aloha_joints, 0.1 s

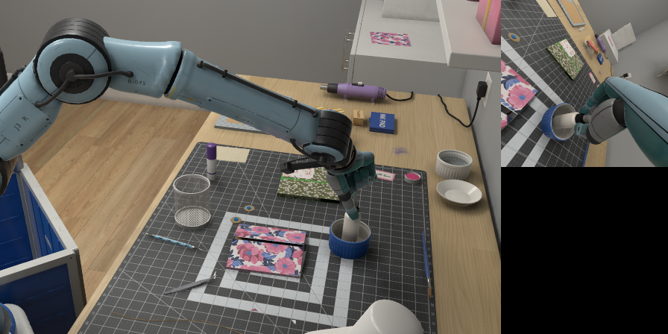R joints -65 25 11 79 45 43 -108, 496 760 111, 25 26 -93, -73 68 0, 10, tips 18 36 148, 19 73 150, 8 54 75, -12 51 66, -26 50 61. Camera 1239 8 814, -72 47 -51, 54 84 3
[-1.138, 0.443, 0.198, 1.377, 0.792, 0.742, -1.880, 0.09, 0.018, 0.036, 0.148, 0.019, 0.073, 0.150, 0.008, 0.054, 0.075, -0.012, 0.051, 0.066, -0.026, 0.050, 0.061]

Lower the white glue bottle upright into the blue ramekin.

[-1.138, 0.442, 0.199, 1.377, 0.792, 0.742, -1.880, 0.00, 0.019, 0.046, 0.145, 0.020, 0.064, 0.147, 0.008, 0.054, 0.075, -0.012, 0.051, 0.066, -0.025, 0.049, 0.061]
